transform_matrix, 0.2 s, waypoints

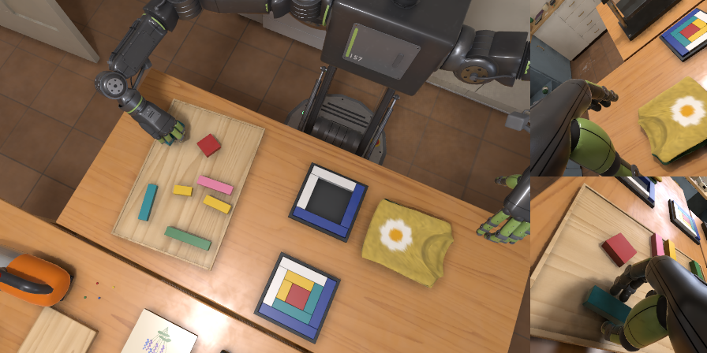R 439 -457 28, 0 5 -100, 13 99 5, 34, tips 15 22 124, 24 71 125, 6 71 125, -10 40 66, -21 39 60. L 384 328 292, 0 0 -100, -100 0 0, 96, tips 15 12 123, 21 -106 124, 4 -106 125, -13 -107 122, -28 -104 102. Base. Camera 692 -32 1014, -24 -12 -96, -41 91 -1
right matrix: -0.991 0.132 0.002 0.439 0.132 0.990 0.054 -0.457 0.005 0.053 -0.999 0.028; gripper: 0.034; thumb: 0.015 0.022 0.124; index: 0.024 0.071 0.125; middle: 0.006 0.071 0.125; ring: -0.010 0.040 0.066; little: -0.021 0.039 0.060
left matrix: 0.001 -1.000 -0.001 0.384 -1.000 -0.001 -0.001 0.328 0.001 0.001 -1.000 0.292; gripper: 0.096; thumb: 0.015 0.012 0.123; index: 0.021 -0.106 0.124; middle: 0.004 -0.106 0.125; ring: -0.013 -0.107 0.122; little: -0.028 -0.104 0.102
base: 0.000 0.000 0.000

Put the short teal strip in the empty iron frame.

right matrix: -0.991 0.132 0.003 0.439 0.132 0.990 0.053 -0.457 0.004 0.053 -0.999 0.028; gripper: 0.024; thumb: 0.015 0.027 0.124; index: 0.024 0.066 0.125; middle: 0.006 0.066 0.125
